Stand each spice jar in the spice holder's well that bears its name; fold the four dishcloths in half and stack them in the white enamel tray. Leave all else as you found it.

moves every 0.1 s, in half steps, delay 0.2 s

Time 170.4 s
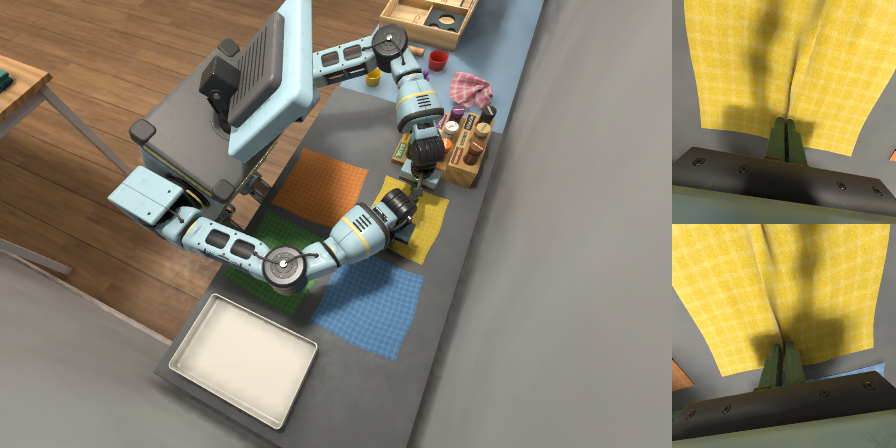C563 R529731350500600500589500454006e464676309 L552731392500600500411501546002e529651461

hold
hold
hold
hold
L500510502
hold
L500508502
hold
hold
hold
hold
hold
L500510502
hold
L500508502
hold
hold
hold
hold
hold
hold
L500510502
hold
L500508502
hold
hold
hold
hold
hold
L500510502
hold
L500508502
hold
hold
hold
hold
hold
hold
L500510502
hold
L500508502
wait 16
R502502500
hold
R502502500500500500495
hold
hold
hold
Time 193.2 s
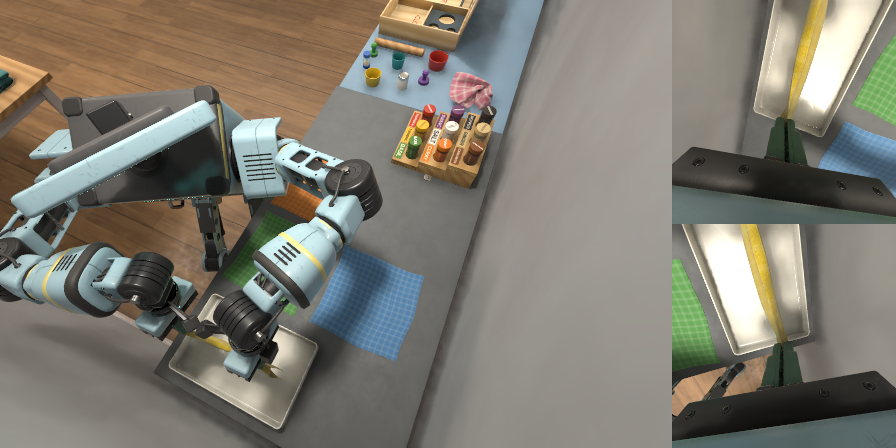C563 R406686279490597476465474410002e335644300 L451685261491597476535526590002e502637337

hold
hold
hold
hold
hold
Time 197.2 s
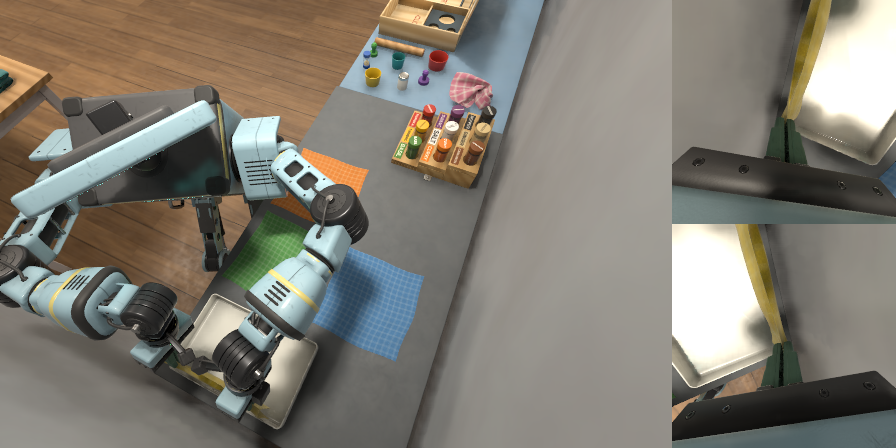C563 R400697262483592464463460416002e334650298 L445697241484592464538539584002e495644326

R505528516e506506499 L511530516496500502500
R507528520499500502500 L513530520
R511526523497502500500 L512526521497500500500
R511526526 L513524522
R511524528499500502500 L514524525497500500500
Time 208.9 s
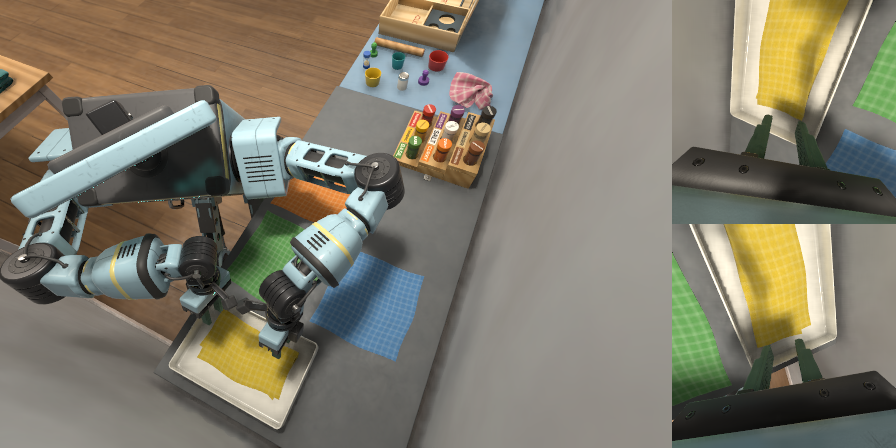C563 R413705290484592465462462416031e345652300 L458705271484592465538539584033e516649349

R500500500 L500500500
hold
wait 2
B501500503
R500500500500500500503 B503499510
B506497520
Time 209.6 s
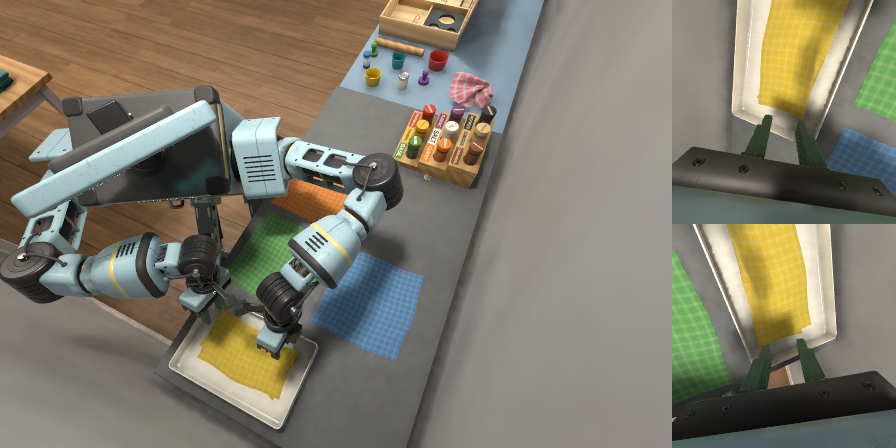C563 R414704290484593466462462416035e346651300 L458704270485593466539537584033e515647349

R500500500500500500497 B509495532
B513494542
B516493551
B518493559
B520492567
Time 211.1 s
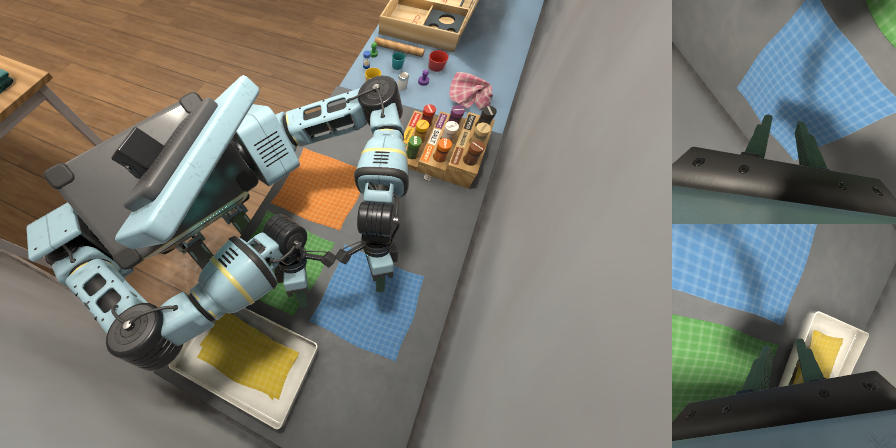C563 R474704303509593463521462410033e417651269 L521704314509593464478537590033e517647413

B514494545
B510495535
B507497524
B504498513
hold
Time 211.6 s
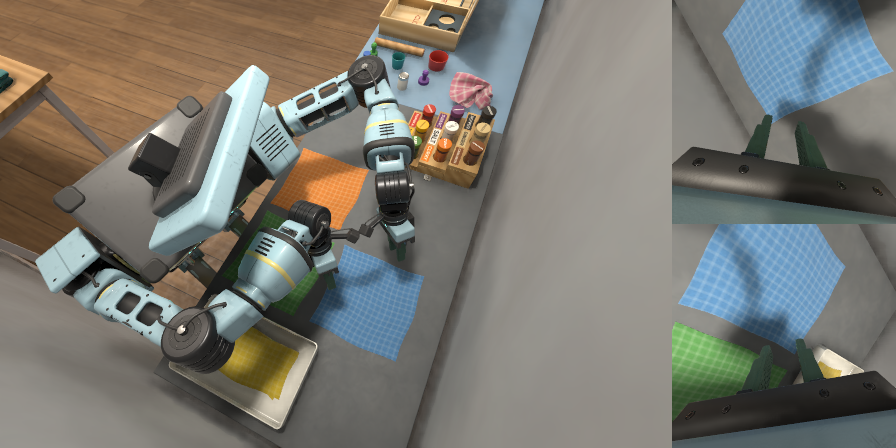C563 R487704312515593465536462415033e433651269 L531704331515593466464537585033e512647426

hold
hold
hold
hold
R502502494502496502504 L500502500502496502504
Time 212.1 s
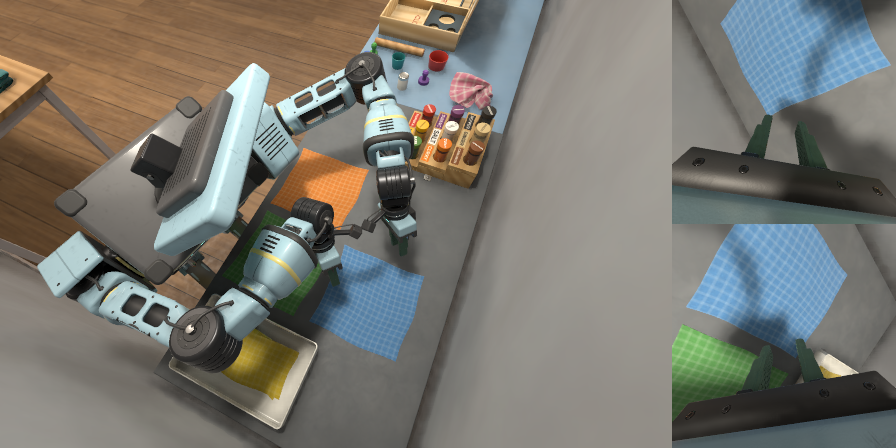C563 R488704313516593466538462416033e436651269 L532704333515593466462537585033e511647428

R503504488504492502500 L498504500504492502500
R506506477506486503500 L496506498506486503500
R506508473508482505500 L494508497508482503500
R508508471508482505500 L494510498508482505500
R510508473508482505500 L492510499508482505500
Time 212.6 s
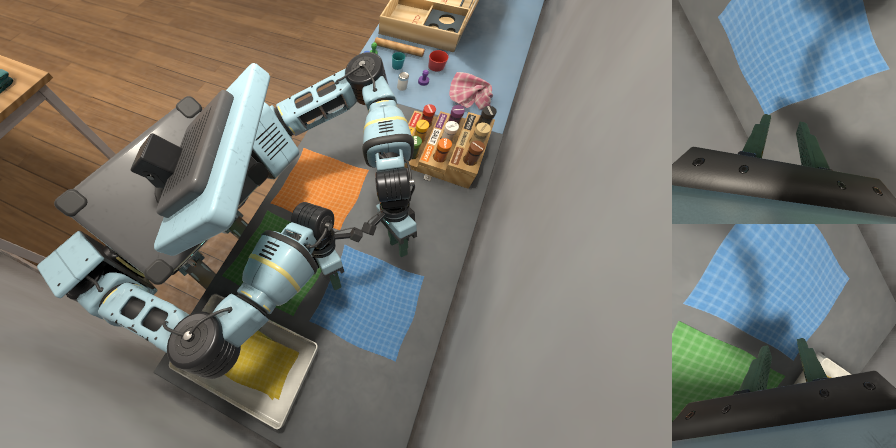C563 R489705311516594469543465417037e434652265 L532705333516594470457534583037e512646426

R510508473508482505504 L492510499508482505504
R510508473508482505500 L492508497508482505500
R510508471508482505500 L492508499506482505500
R512510473508480505500 L492510497506480505500
R512510473507480507500 L492510497509480507500
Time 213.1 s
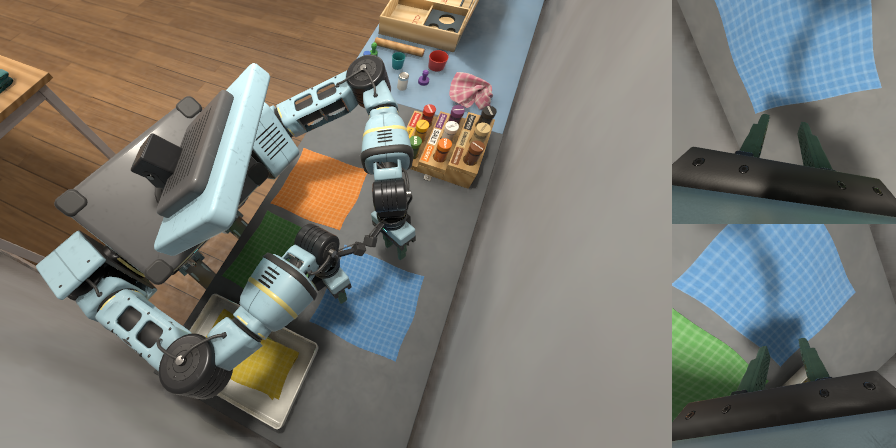C563 R492707303515597480560475424041e430657256 L530708332516597481440525576041e512643419

R512508475507482507500 L490508497509482507500
R512508475507482507504 L490508497507482507504
R512508475507482507503 L490508497507482507503
R514508475507482507500 L490508497507482507500
R514508475507482507500 L488510495507482507500
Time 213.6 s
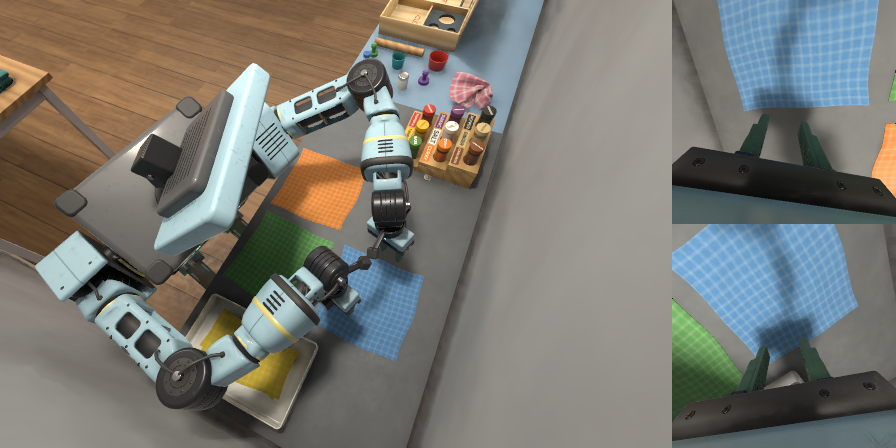C563 R495710296511599490574485435045e429660252 L527710332512599490426516565045e513641412

R514510477505482508500 L487510493505482508500
R514510477505482508500 L487510493505482508500
R514514479505482508500 L490514495505482508506
R512522479504482506504e504508504 L488522495505482508504
R511538483504484506500 L490538497505484508500e509520483
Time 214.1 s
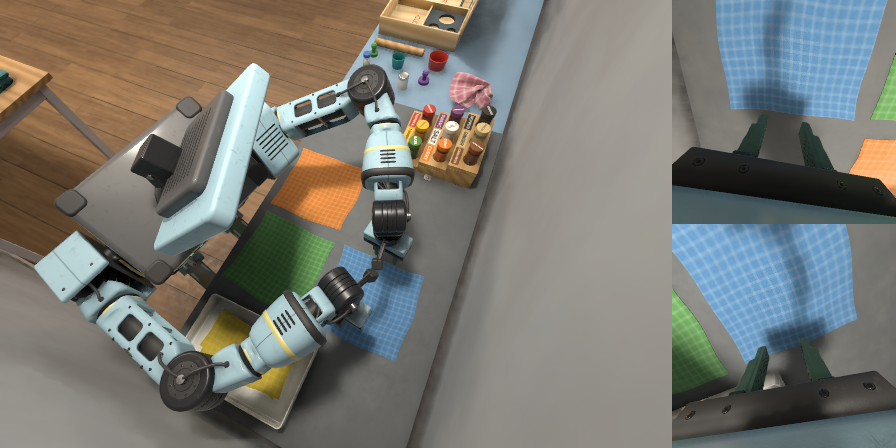C563 R498712290506600496584493447044e429663252 L524712330506600496416508553044e513641408

R511548487502486506504 L490548499502486506500
R509544491500490504500 L492544499502490504500
R505530494500494502500 L494530498500494504500
R500514498 L496514498500498502504
hold
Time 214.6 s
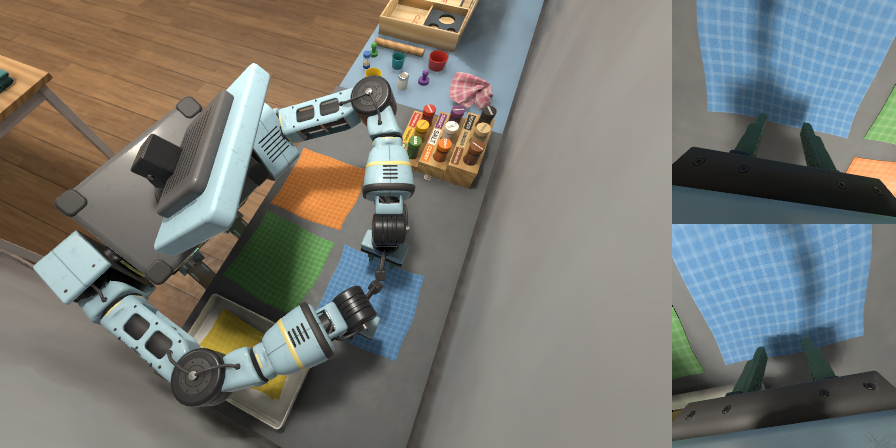C563 R502722285500600500591500459049e431669254 L521723329500600500409500541048e515645403

R500500500 L500498500500500500497
hold
hold
hold
hold
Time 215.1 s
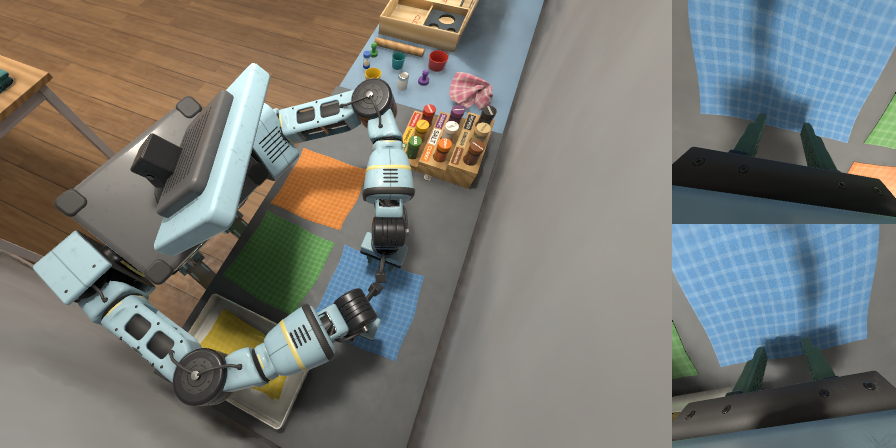C563 R502724285500600500592500460049e431670254 L521724329500600500408500540049e515646403

R502506498 L502508500
R504514496 L504516498
R504522496 L504524496
R504528498 L504528496
R502524500 L504524498
R500516500 L502516500
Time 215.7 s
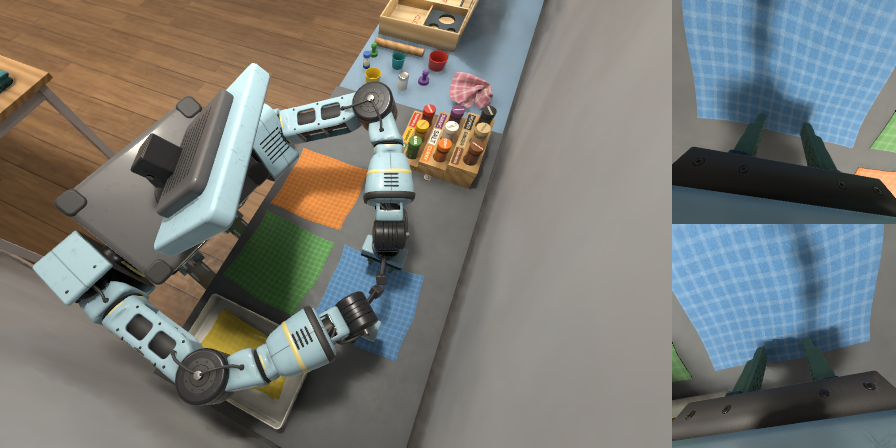C563 R502728284500600500592500460049e431672254 L522728329500600500408500540049e516648401

R500506500 L500508500
hold
R500500500
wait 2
R500504500 L500502500
R500506500 L500506500
R500506500 L500508500
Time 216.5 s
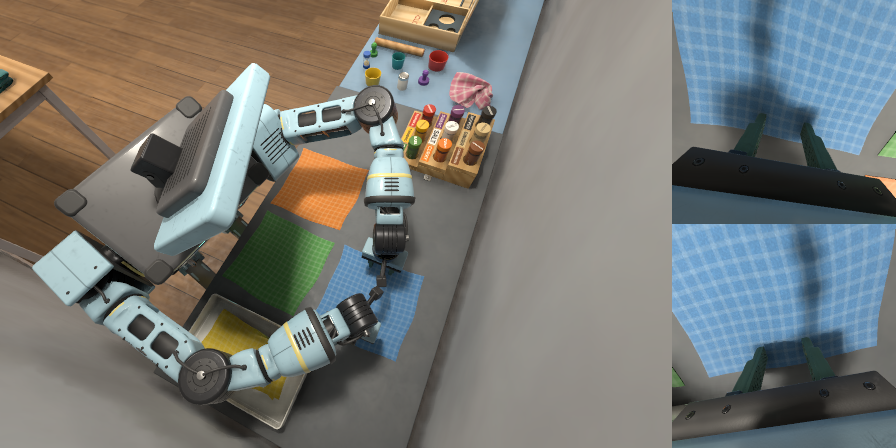C563 R502730284500600500592500460049e431673254 L522730329500600500408500540049e516648401

R500506500 L500506500
R500508500 L500508500
R500508500
R500510500
R500510500500500500490 L500506500500500500490
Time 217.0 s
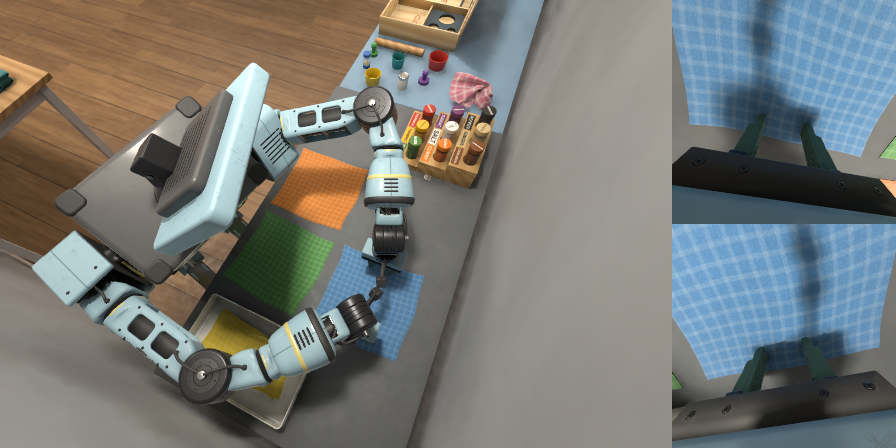C563 R502731284500600500592500460049e431674255 L522731329500600500408500540049e516649400

R500508500500500500490
R500508498500500500490
R502508498
R502508498500500500490 L502508500500500500490
R502508498500500500490 L502506500500500500490
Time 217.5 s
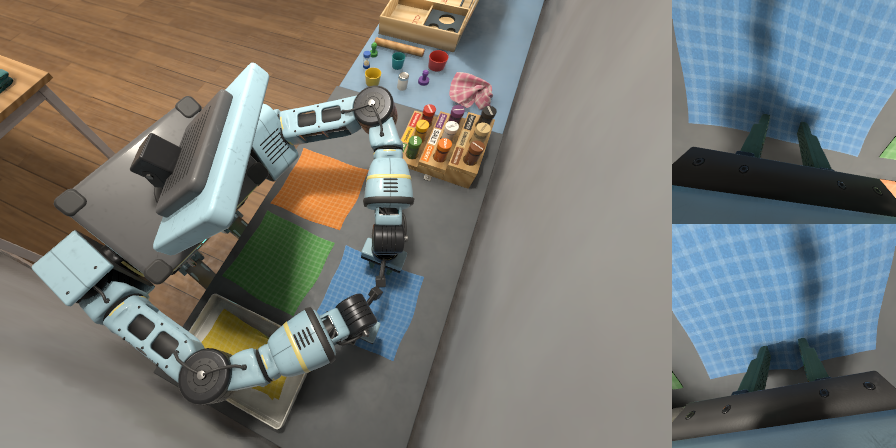C563 R502731284500600500592500460038e431674255 L522731329500600500408500540040e516649400

R502506498500500500490 L500506500500500500490
L502506500500500500490
R502508498500500500490 L502508500500500500490
R500508500500500500490 L502508500500500500490
R500508500500500500494 L502506500500500500494
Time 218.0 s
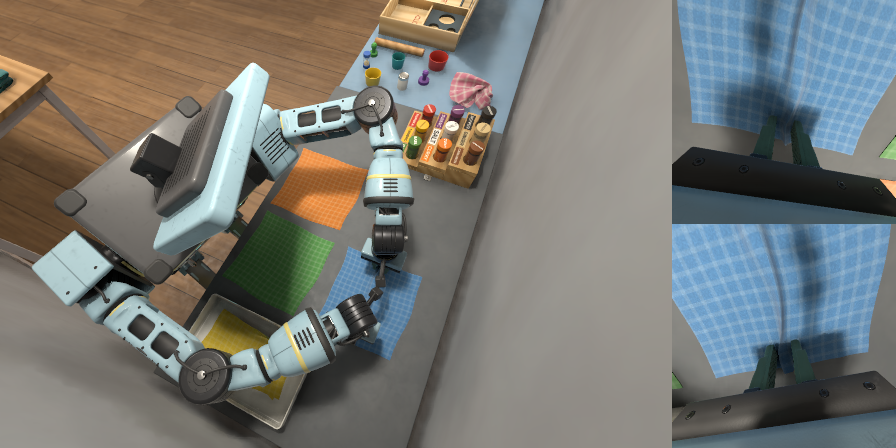C563 R502731284500600500592500460013e431674255 L522731329500600500408500540013e516649400

R502508498500500500494 L502506500500500500494
hold
R500508498
hold
L502508500
hold
L502506500
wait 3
L502508500
hold
L502506500
hold
hold
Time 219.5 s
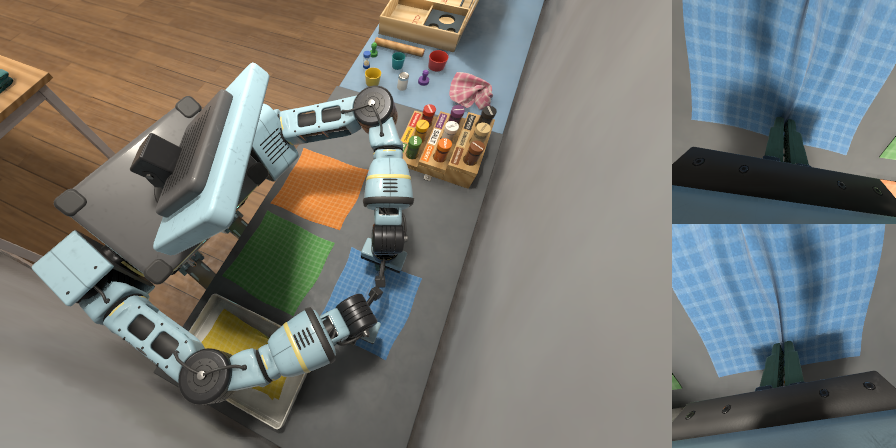C563 R502731284501600500592499460004e431674254 L522731329501600500408500540004e516649400

hold
L502508500
hold
L502506500
hold
hold
hold
L502508500
hold
hold
L502506500
hold
hold
hold
L502508500
hold
L502506500
R500510498
hold
R500508498 L502508500
hold
hold
L502506500
hold
hold
hold
L502508500
hold
L502506500
hold
hold
L502508500
hold
L502506500
hold
R500510498
L502508500
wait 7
R500508498 L502506500
Le504516506
R500506498
L502504500500500502495e504516506
hold
R500504498
L502502500
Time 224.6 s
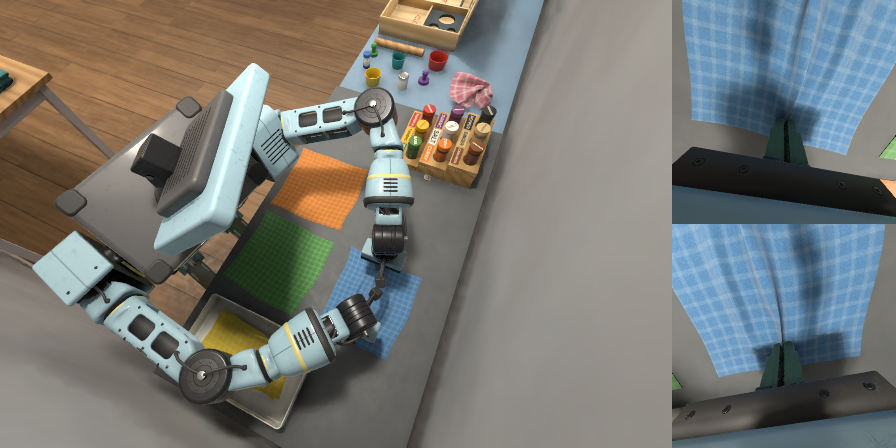C563 R502731284501600500592500460004e431674254 L522731328500600500408500540002e517651401

hold
R498502498500500500495
hold
hold
hold
hold
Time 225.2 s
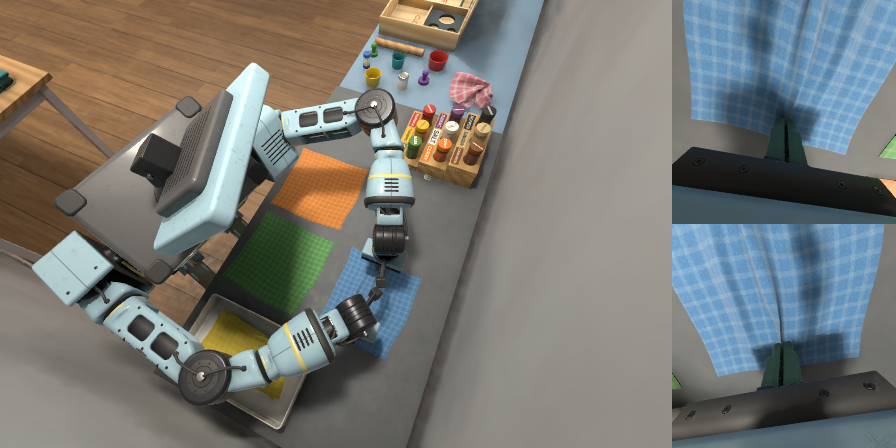C563 R502731284501600500592499460002e431674254 L522731328500600500408499540002e517651401

hold
R500492500 L502492502
R500480500 L502480500
R502466500 L500466500
R500458500 L498456500
R500452500 L498452500
R500450500 L500450500
R500448500 L500450500
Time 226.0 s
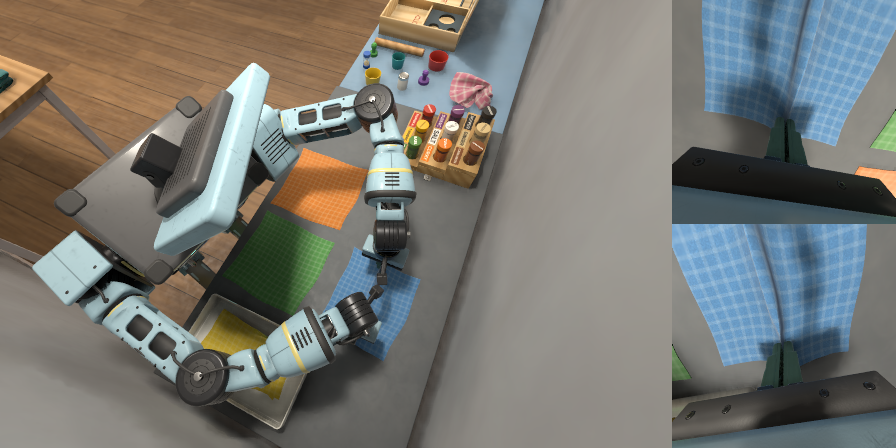C563 R502724284501600500592499460002e431670254 L522723329500600500408500540002e516647403

R500450500 L498450500
R500450500 L498450500
R500450502e503470508 L500450502
R502450500e501466508 L500450500
R500450500 L500450500
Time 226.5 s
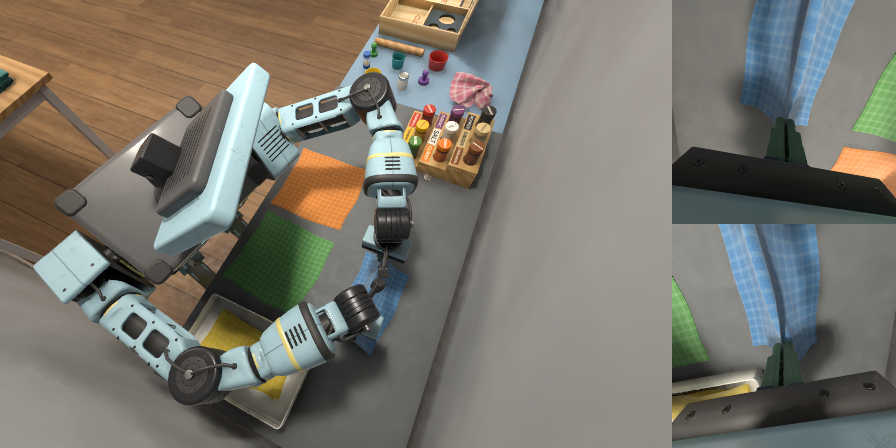C563 R502711284501600500592500460002e431664255 L522711329500600500408500540002e514642404

R500454498 L500452500
R500460498 L502460500
R500470500 L502468500
R500478500 L500478500e498496502
R500488500 Le500502502
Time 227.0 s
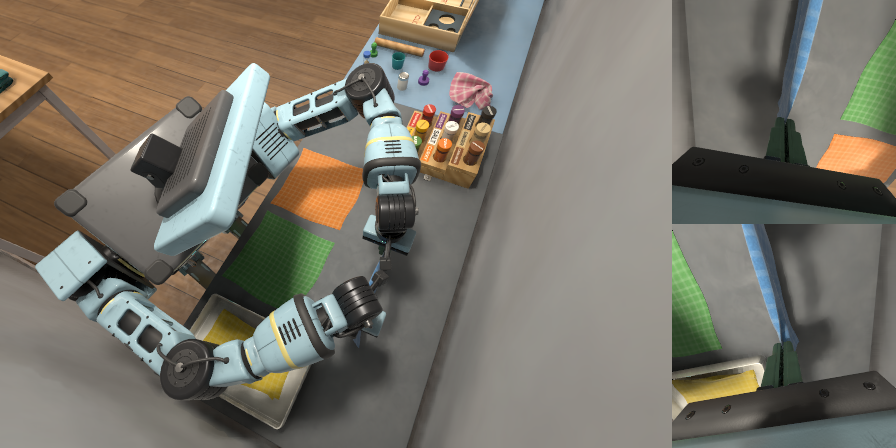C563 R502698284501600500592500460002e431657257 L522698329500600500408500540002e512637405

L500498502
hold
hold
hold
hold
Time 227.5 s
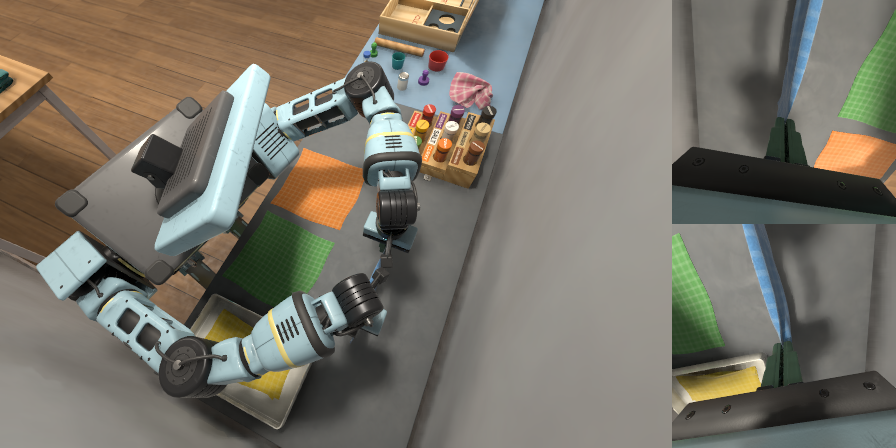C563 R502695284501600500592500460002e431656258 L522695329500600500408500540002e512637405

hold
hold
hold
hold
hold
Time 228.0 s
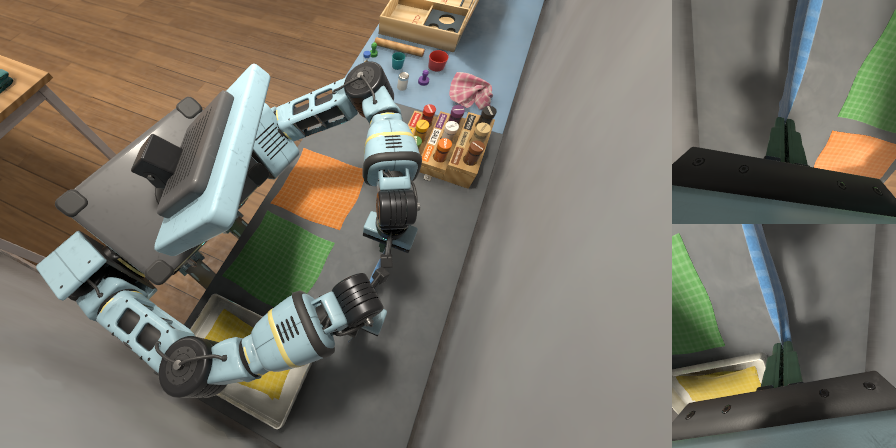C563 R502695284501600500592500460002e431656258 L522695329500600500408500540002e512637405

hold
hold
hold
hold
hold
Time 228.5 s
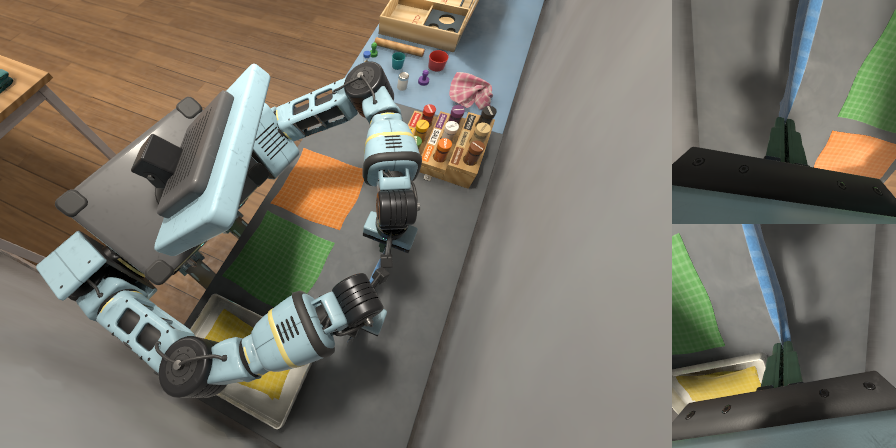C563 R502695284501600500592500460002e431656258 L522695329500600500408500540002e512637405

hold
hold
hold
hold
hold
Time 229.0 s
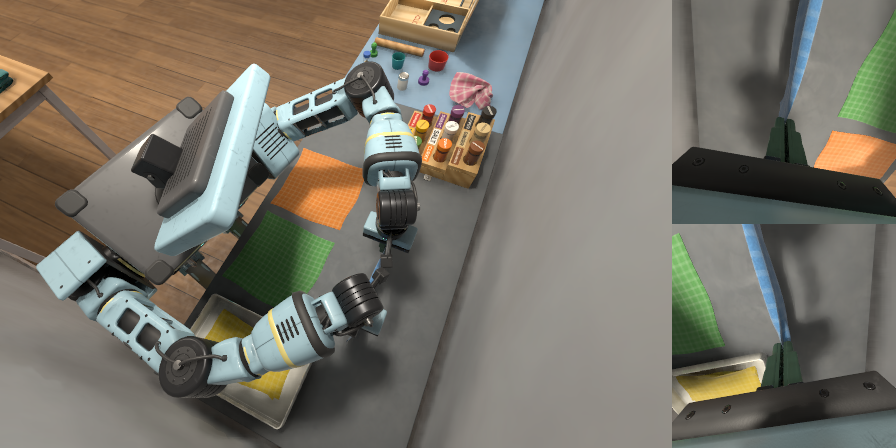C563 R502695284501600500592500460002e431656258 L522695329500600500408500540002e512637405

hold
R498498502498504500500 L504498500500504498500
R494496504498510498500 L508496499498508496500
R491494509498514496500 L514494499498512494500
R489490511498518494500 L516492497498516494500
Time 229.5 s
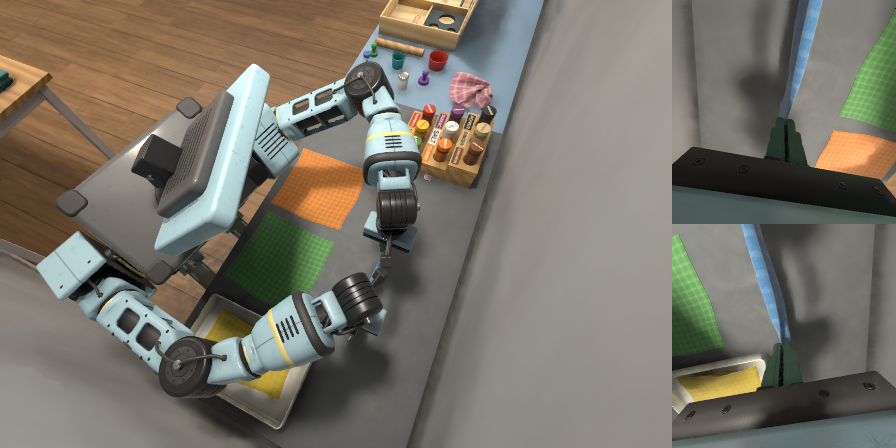C563 R502695285501600499590499457002e431655257 L522695329501600499410501543002e512637406

R489490513496520494500 L518490497498520494500
R489490513496520496500 L518490497495520492500
R489490515496518496500 L518492497495520492500
R489490517496518494500e492482497 L516492497496518494500
R489492515496520494500 L516492495496518494500
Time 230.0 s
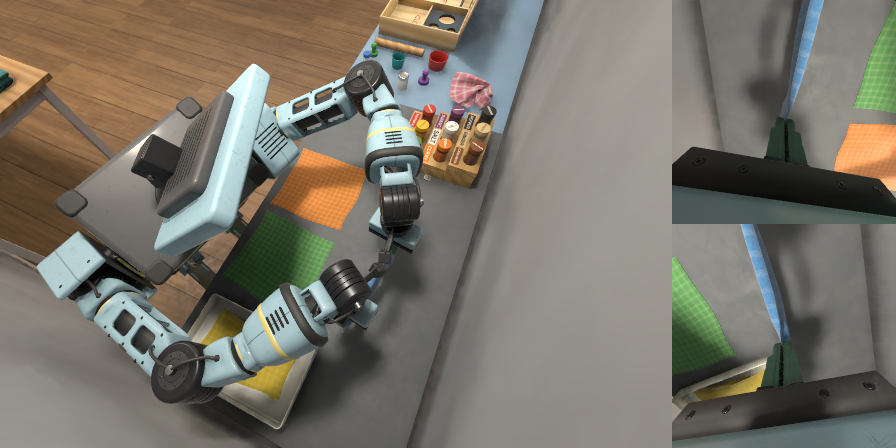C563 R499692288505600495581493442002e429654256 L527692328507600496419508558002e512637407

R491492515496520496500 L516490495496520494500
R491490515496520496500 L516492495496520494500
R491490517496518494500 L516492495496520494500
R491492519496518494500 L514490495496520494500
R491492519496520496500 L513490493494520495500
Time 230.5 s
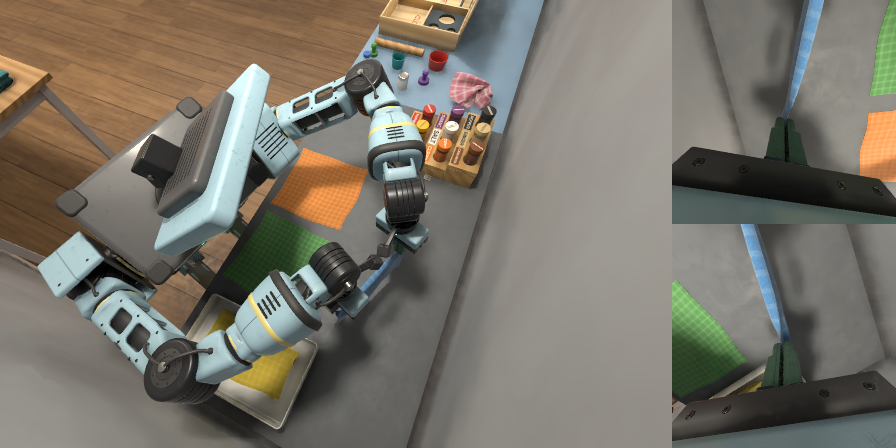C563 R497690292508599490570487430002e429650256 L531690327510599490430514570002e512637408

R493490517494520497500 L513492493494518495500
R493490519494520497500 L513492493496518496500
R493492519494520497500 L511490491496520496500
R495492518494520497500 L511490491494520497500
R496492520494520497500 L511492491494520497500
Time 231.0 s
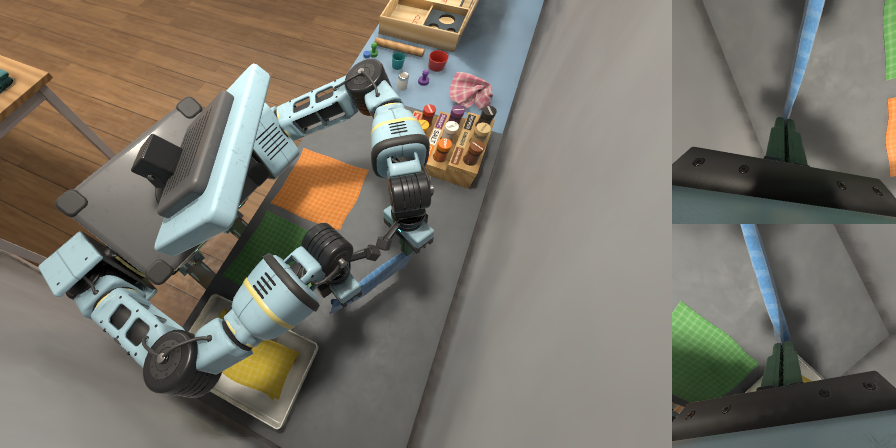C563 R495688298510598482554480418002e430647259 L535688324512598483446521582002e512638409

R496492520494518497500 L511492491494518497500
R497494514496514496500 L507494493494514497500
R499496508498510498500 L506496496496510498500
R498498504
L500500498500502500500
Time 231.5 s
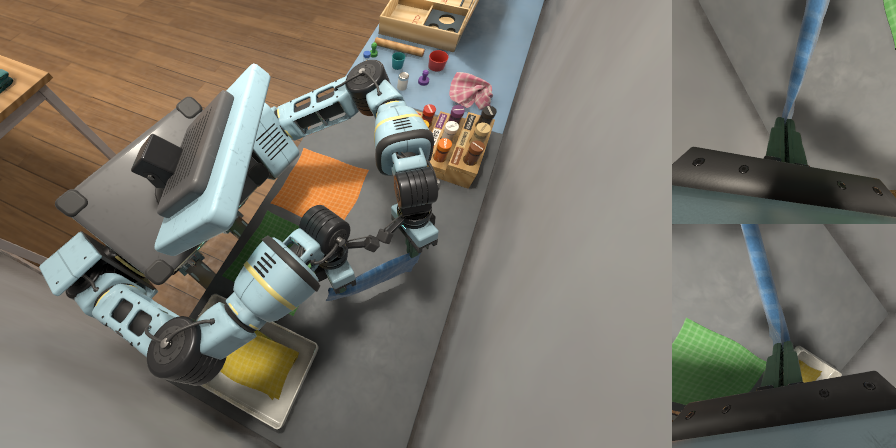C563 R494686302510597477541474413002e431645263 L537686323512596476458526587002e512639410

hold
hold
hold
hold
B499501496
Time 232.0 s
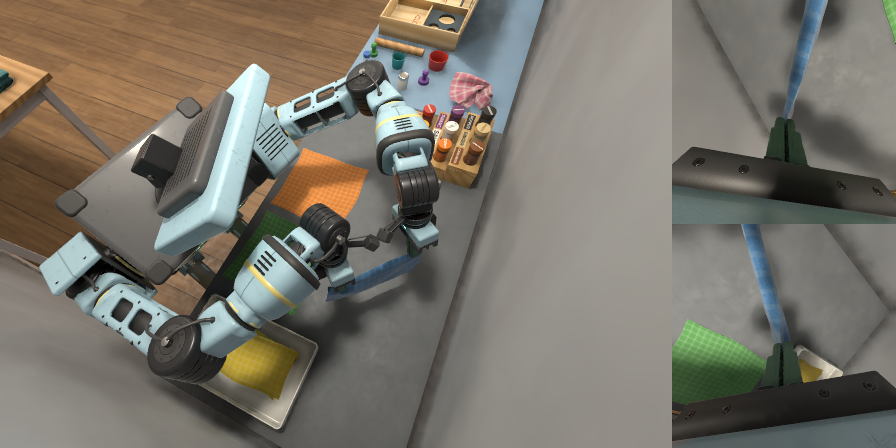C563 R494686302510597476541474412002e431644264 L537686322511596476460526588002e512640410

B496502488
B493503477
B489505466
B486507456
B484509447
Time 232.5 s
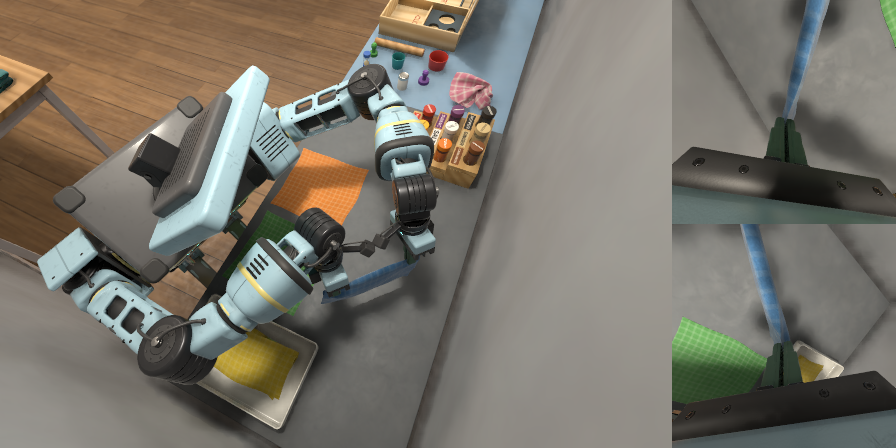C563 R490686299509597476536475410002e427644264 L534686317510596476464526589002e513640407

B481511439
B479512433
B478513427
B477513423
B476513421
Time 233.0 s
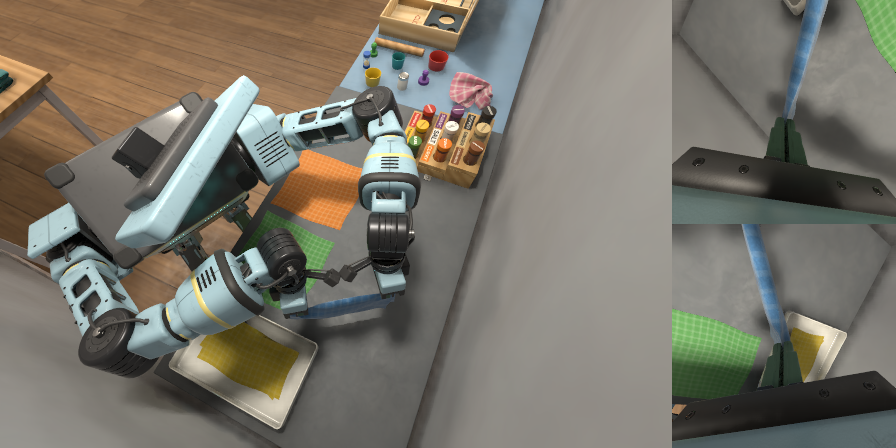C563 R466686286503597475513474404002e395644268 L514686293504596474487526596002e516640384

B476514421
B477514423
B478513425
B479512429
B480511434
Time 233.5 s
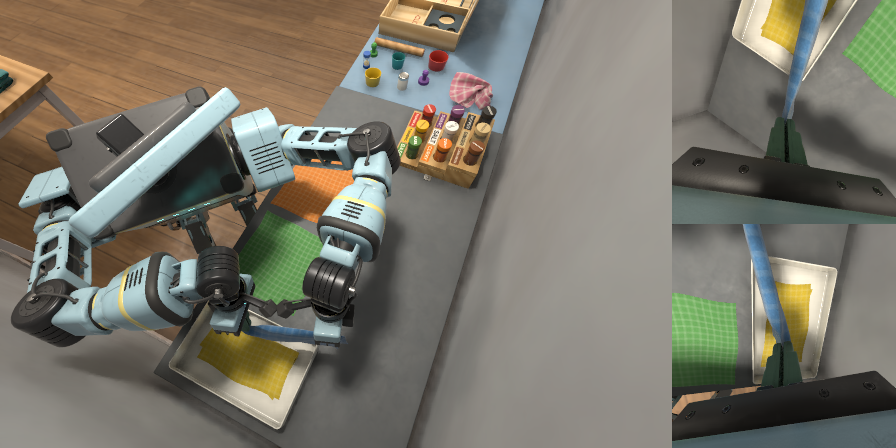C563 R436686279495597475485474405002e362644283 L483686272496596474515526595002e512640358

B482510442
B484508450
B487507458
B491505469
B494503480
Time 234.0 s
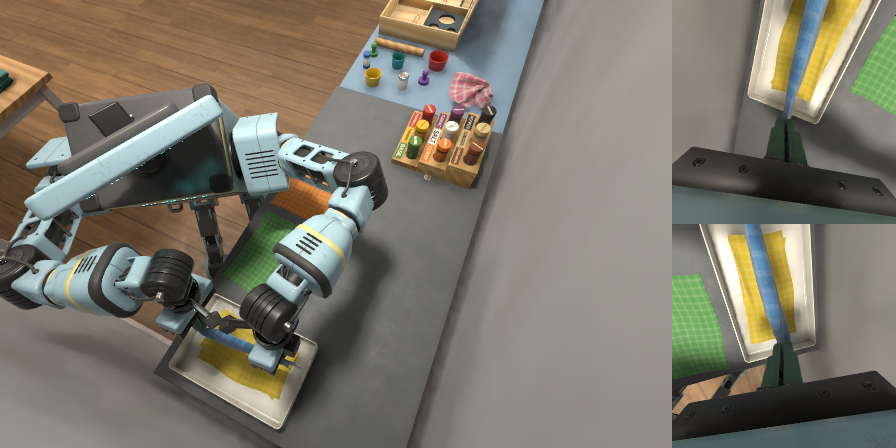C563 R415686280490597476466474409002e345644296 L460686263491596475534526590002e505640343

B497501491
hold
hold
hold
hold
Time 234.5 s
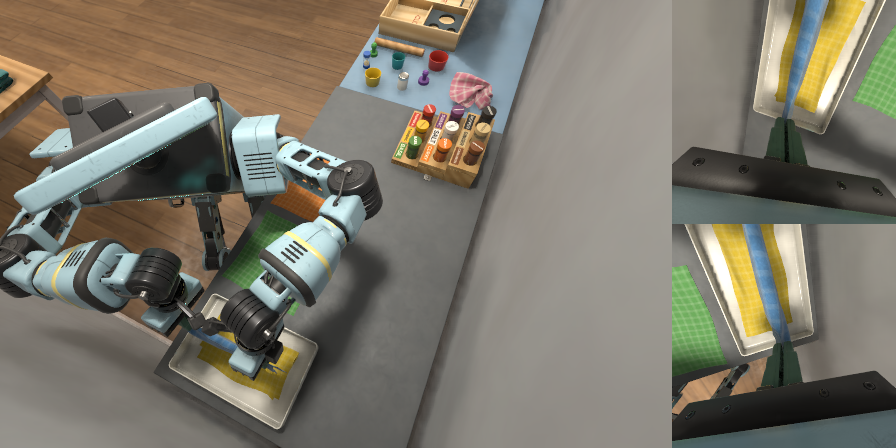C563 R409686281489597477462474411002e339644302 L453686262490596476538526589002e502640338

hold
hold
hold
hold
hold
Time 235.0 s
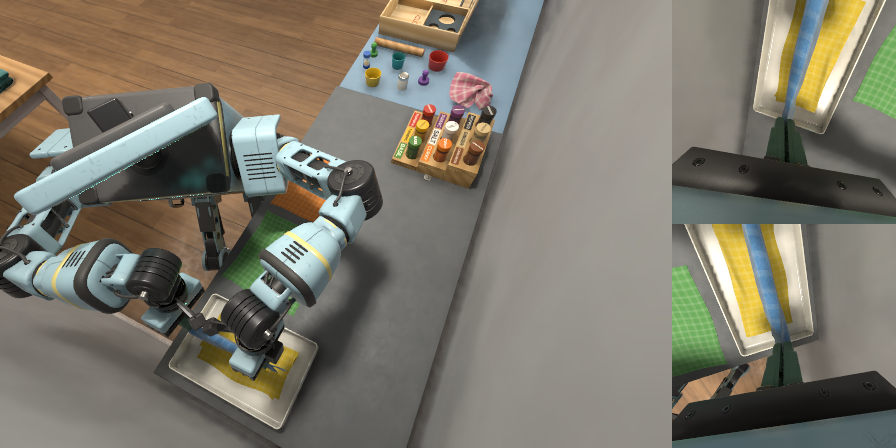C563 R409686280489597477462474411002e339644302 L453686262490596476538526589002e502640338

hold
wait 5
R498502493 L498502493
R494504485497500500500 L494504485497500500500
R490508477494500501500 L490508477496502502500
R488510473493502502500 L489512472495502504500
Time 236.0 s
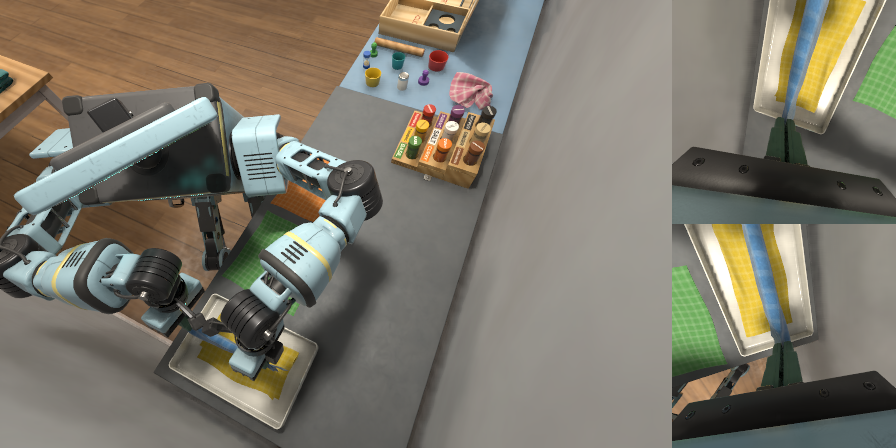C563 R409686280489597477462474411002e339645302 L453686261490596476538526589002e502640338

R487510470493502502500 L486512469495500504500
R487510470493500502500 L486512469493500502500
R486512472493500502500 L486512469493502502500
R486512472493502502500 L487512468493502502500
R487510470 L487512468
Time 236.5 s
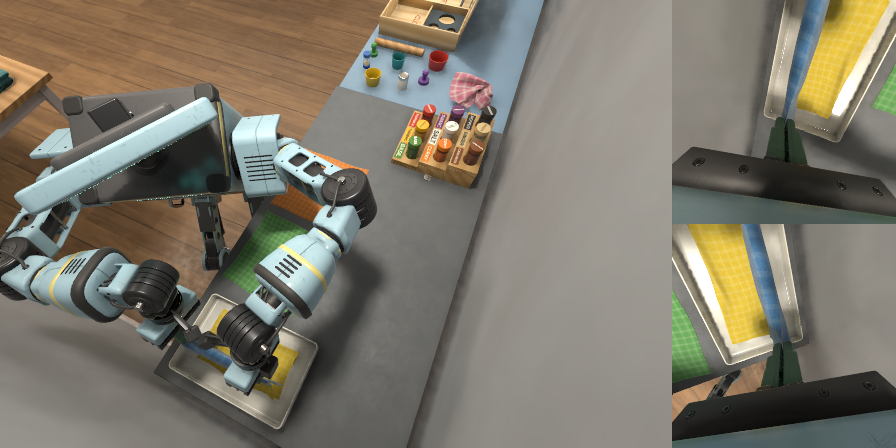C563 R406688273487595472462469413002e337646301 L450688254487595472538531587002e499641334

R487510470495500504500 L487510468493500502500
R488514473493500502500 L486514472493502502500
R490518477493502502500 L488516476493502502500
R492524484493502502500 L492524484495500504500
R496530492 L496530489495500504500
